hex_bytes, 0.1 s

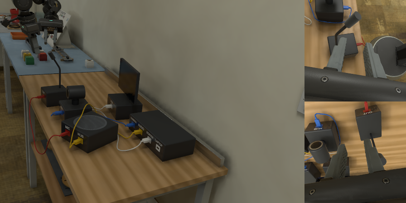R -465 352 1301, 19 97 13, -59 0 81, 30. L -453 348 1464, 17 67 -72, -97 0 -23, 30. Base. Camera 635, 4 38 92, 99 -12 0

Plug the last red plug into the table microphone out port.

done
